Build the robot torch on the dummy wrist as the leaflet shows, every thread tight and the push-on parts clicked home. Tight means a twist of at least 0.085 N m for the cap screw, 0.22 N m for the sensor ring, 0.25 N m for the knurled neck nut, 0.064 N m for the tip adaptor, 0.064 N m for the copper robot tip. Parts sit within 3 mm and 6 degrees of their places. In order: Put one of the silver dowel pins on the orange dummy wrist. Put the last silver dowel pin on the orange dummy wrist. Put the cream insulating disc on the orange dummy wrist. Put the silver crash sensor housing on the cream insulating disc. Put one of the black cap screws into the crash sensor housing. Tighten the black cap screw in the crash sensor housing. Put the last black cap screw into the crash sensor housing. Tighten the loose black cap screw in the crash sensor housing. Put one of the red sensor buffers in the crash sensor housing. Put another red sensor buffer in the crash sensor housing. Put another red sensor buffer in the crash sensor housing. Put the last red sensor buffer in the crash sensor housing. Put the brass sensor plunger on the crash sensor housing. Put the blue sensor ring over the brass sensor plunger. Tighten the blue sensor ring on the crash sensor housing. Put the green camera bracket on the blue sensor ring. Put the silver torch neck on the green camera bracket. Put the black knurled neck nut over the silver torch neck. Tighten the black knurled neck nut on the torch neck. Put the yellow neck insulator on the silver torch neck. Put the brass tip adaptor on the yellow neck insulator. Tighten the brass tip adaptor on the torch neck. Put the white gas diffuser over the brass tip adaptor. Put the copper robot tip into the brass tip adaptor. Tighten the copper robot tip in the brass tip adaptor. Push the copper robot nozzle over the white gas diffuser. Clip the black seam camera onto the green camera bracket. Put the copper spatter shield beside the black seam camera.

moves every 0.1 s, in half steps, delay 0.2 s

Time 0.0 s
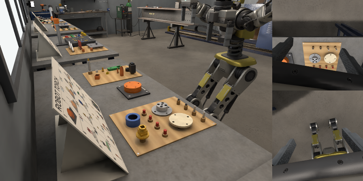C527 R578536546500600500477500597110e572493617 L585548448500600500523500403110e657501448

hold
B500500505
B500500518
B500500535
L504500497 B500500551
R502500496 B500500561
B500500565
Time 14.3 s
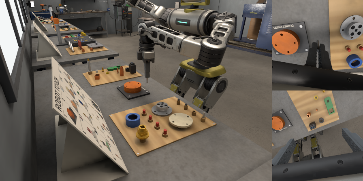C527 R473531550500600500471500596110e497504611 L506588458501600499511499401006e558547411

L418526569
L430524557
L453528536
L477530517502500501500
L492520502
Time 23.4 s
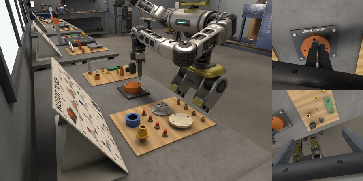C527 R473531550500600500471500596110e497504611 L502596483501600499511499401006e544553426

hold
hold
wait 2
L501502498
L501506498
L502510501
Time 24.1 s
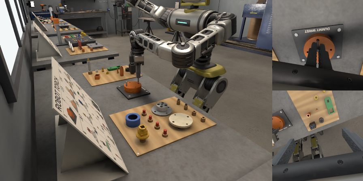C527 R473530550500600500471500596110e497504611 L501599483500600500511500401006e545554426

L502512501
L500512500
L500512500
L500512500
L500510500
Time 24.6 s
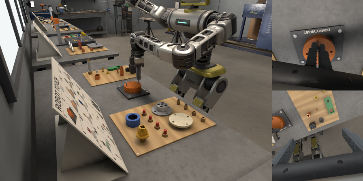C527 R473531550500600500471500596110e497504611 L501602483500600500511500401006e545556426

L500510500
L500512500
L500510500
hold
hold
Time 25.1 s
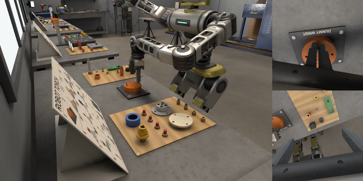C527 R473531550500600500471500596110e497504611 L501605483500600500511500401006e546557426

L500500500500500500514
hold
hold
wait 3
L500478500
L501454498500500500540
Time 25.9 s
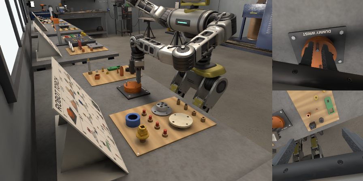C527 R473531550500600500471500596110e497504611 L501605483500600500511500401020e546557426

L502428496500500500540e489458494
L505418487500500500540e494436483
L524450449500500500540e526454453
L544494408500500500535e566488427
L552516389501500498500
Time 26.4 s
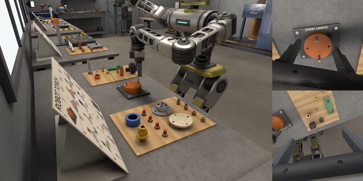C527 R473531550500600500471500596110e497504611 L503589481500600500511500401090e547546421

L552518389
L551520391
L552520389
L550518388
L552518389
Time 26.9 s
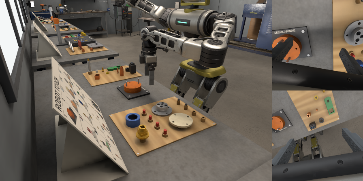C527 R473531550500600500471500596110e497504611 L517593451500600501511501401110e574547402

L552518389498500499500
L551518391
L549520390
L549520390
L546518400
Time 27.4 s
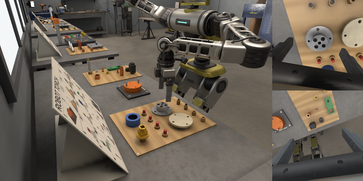C527 R473531550500600500471500596110e497504611 L531598421500600501511500401110e601544396

L539520417
L524528449
L511534481
L502522496
L500508500
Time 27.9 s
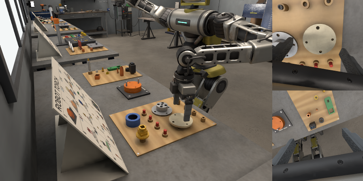C527 R473530550500600500471500596110e497504611 L541605400501600501511501401110e613542397

hold
hold
L499512502
L499524502
L498526499
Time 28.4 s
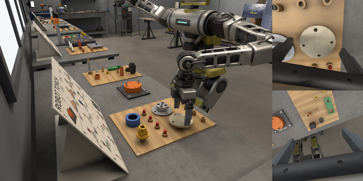C527 R473530550500600500471500596110e497504611 L541607400500600500511500401110e612543397

L500522500
L500514500
L500504500
hold
L500498500499500502460
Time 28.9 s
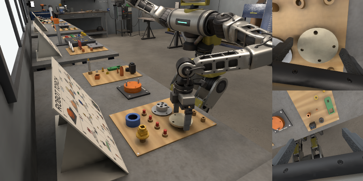C527 R473530550500600500471500596110e497504611 L541612400501600500511500401110e612544397

L500500500499500502460
L500500500500500500460
L500500500500500500490
L500500500500500500490
L500500500500500500490
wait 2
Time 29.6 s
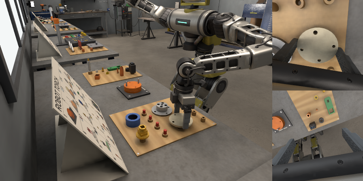C527 R473531550500600500471500596110e497504611 L541612400500600500511500401091e612544397

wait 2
L499478502
L494458511
L477456538
L460466569
L445476591e430514498
L438484603e411518504
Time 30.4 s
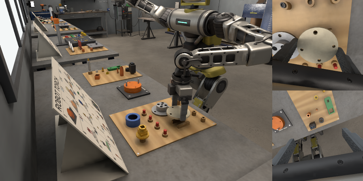C527 R473530550500600500471500596110e497504611 L536604408500600500511500401091e607544397

L436486608e404518509
L438488608
L438486608
L437486607
L437488607
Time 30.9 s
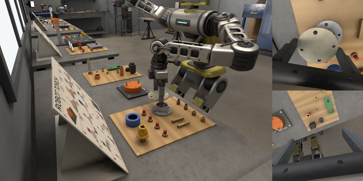C527 R473530550500600500471500596110e497504611 L519600437500600499511499401091e581549400

L438488608
L437486607
L438486605502500501500e408494571
L443490599
L451492585
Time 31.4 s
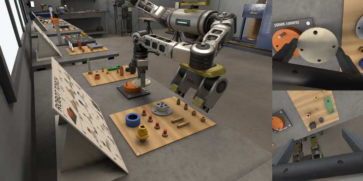C527 R473530550500600500471500596110e497504611 L501596466501600500511499401091e553551416

L467508555
L483520527
L494516511
hold
hold
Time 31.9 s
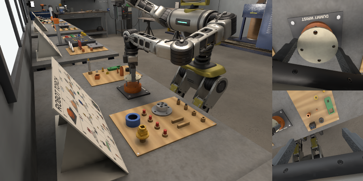C527 R473531550500600500471500596110e497504611 L493598479500600500511500401091e543552427

hold
L501502498
L501506498
L500510500
L500512500
L500512500
